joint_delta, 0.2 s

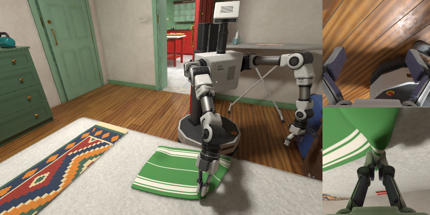R joints 104 22 46 -30 -36 -125, 747 -557 553, 30 -34 -89, 83 55 7, 5. L joints 107 0 90 0 -17 0, 563 248 407, 0 0 -100, 0 -100 0, 96. Torso joints 325. Camera 1101 -828 1122, -85 29 -45, 33 94 -3

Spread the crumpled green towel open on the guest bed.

R535501544497534451495
